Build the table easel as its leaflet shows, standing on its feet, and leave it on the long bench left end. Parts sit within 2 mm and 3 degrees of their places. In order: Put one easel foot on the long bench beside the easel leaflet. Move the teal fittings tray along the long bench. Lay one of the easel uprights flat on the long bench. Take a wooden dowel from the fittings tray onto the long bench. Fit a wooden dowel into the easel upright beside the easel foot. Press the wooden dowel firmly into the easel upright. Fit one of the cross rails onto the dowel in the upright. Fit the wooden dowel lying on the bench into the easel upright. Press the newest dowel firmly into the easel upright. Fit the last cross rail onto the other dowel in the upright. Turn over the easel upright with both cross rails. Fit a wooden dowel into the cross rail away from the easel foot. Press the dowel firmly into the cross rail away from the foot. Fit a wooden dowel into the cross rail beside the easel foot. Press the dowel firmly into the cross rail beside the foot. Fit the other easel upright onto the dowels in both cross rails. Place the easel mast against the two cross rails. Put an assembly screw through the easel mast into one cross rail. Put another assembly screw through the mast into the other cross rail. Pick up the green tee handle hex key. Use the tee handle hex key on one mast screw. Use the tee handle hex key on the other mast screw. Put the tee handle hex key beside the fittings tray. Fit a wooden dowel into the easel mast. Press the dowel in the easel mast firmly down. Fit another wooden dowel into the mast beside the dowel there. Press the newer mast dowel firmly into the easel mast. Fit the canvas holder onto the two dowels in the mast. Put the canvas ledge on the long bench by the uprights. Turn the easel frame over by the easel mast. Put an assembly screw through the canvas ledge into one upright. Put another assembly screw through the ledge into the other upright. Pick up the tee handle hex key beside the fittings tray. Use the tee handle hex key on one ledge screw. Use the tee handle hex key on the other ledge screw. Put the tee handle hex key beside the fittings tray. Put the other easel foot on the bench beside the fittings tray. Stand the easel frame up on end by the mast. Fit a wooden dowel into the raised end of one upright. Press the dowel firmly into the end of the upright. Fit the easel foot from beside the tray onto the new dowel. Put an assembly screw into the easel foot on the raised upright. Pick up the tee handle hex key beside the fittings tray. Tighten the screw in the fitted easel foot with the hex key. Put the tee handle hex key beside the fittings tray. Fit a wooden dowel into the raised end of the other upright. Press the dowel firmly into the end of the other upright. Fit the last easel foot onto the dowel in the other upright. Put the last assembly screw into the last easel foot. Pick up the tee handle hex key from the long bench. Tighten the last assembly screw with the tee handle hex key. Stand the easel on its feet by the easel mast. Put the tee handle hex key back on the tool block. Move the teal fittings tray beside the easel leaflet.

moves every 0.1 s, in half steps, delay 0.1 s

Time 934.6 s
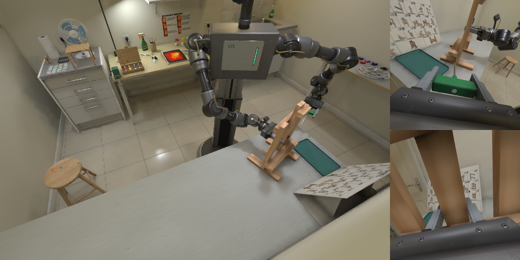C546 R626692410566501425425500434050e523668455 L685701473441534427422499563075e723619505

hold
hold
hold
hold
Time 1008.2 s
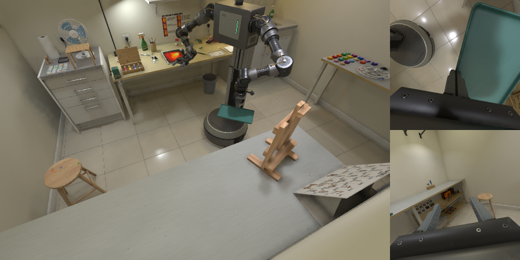C546 R455687634448500414414500552070e469650737 L576721520499600498463498407002e630631506

R501500496 L502500498 B501500492
R501500496 L504500499 B503500499
B507501503
B513501505
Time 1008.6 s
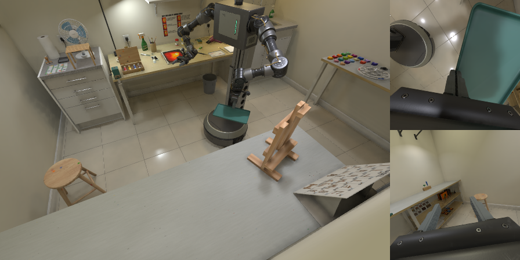C546 R454687636446500416416500554070e469651737 L573721520499600498461498408002e627631505

B519501505
R496502497 B523501505
B528501506
B534501507
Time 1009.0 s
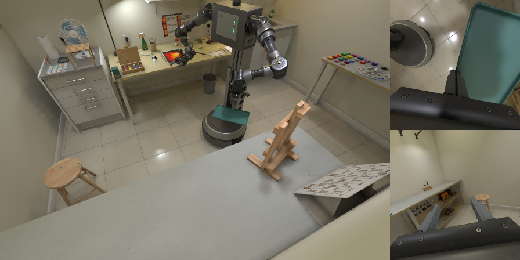C546 R449687629448500415415500552070e462651731 L570721515499600498463498407002e625631502

B538501508
B542501510
B547501512
B551501513
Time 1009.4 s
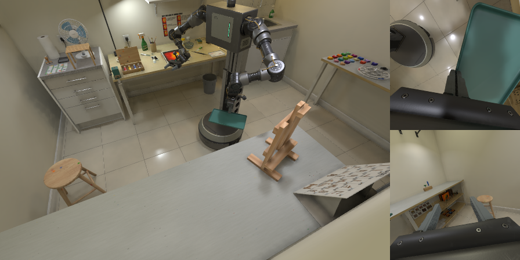C546 R435686612451500413413500549070e442651712 L560721503499600498466498406002e615631490

B555501514
B558501515
B561501516
B563501517
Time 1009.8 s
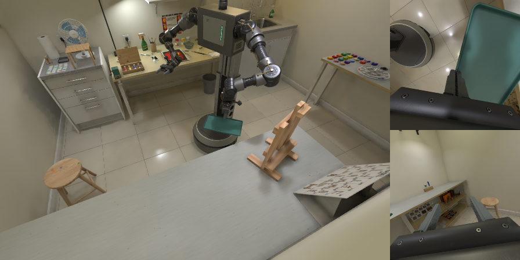C546 R418687588456500410410500544070e420651688 L549722486499600498471498404002e603631475

B567501518
B570501519
B571501520
R499502496 L498500498500498500500 B571501520
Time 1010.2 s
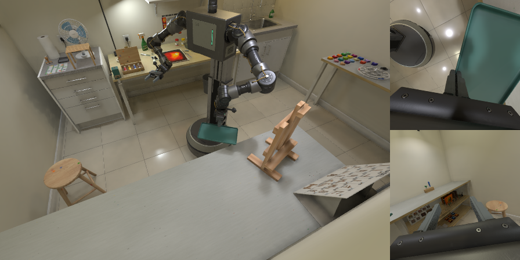C546 R402686564460500408408500540070e401651666 L538721468499600498476498403002e594631462

B572501520
B574501521
B573501522
B574502522
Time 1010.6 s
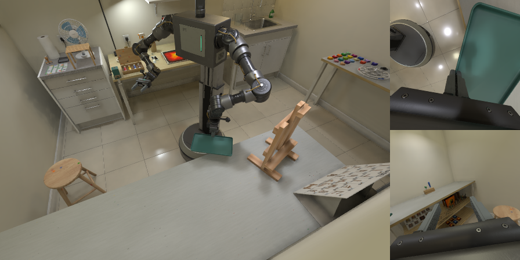C546 R384687531466500406406500534070e377651634 L525721444499600498483498401002e582631442

L500500498 B574502522
B572501520
B571501519
B570501521
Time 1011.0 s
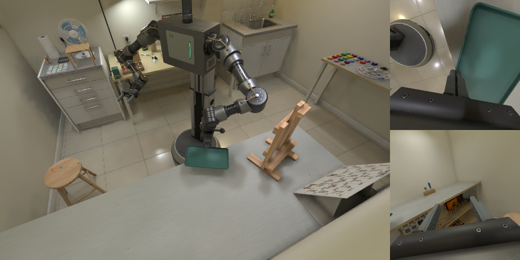C546 R365687493473500404404500527070e348651591 L512722417499600499490498401002e568631416

B566501520
B564501519
R502498502 B562501518
B559501517
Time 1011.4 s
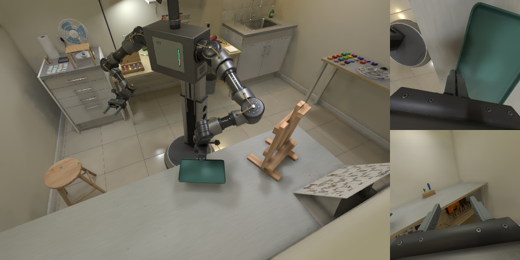C546 R354687465478500402402500522070e334651567 L505722397499600498496498400002e562631402

B555501516
B551501515
B547501513
B543501512
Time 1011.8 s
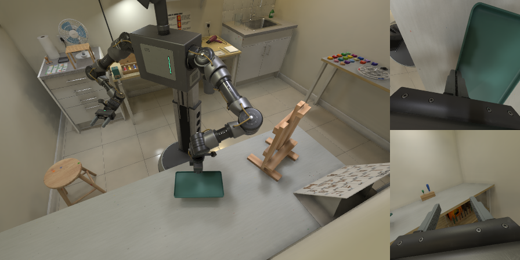C546 R344687435484500401401500516070e317651532 L499722375499600498501498400002e555631382

B539501510
B534501509
B529501507
B524500506
